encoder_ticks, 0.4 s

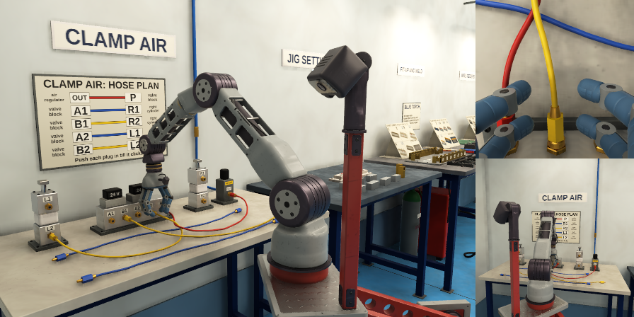R joints 45 41 85 1 58 -85, 733 -434 59, -4 5 -100, 77 64 1, 41, tips 18 -28 147, 18 28 146, -18 28 146, -18 -28 146. Torso joints 386. Base. Camera 524 998 474, -7 -99 -15, -100 7 -1
2557,2515,3016,2058,2703,1082,41,18,-28,147,18,28,146,-18,28,146,-18,-28,146,386,0,0,2048

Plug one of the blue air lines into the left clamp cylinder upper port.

2497,2419,3088,2051,2719,1008,40,18,-28,147,18,29,146,-18,28,146,-18,-28,147,386,0,0,2048
